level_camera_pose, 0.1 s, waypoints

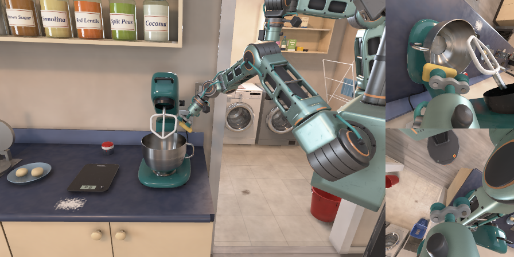R 280 70 888, 0 100 0, -68 0 -73, 40. L -28 366 996, -60 80 -6, -80 -60 -1, 0. Camera 1530, 1 37 93, 100 -4 0
R570518472500600500432500427040 L493591499440580494420440499000

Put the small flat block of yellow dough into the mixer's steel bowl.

L492592499439579494421439499000
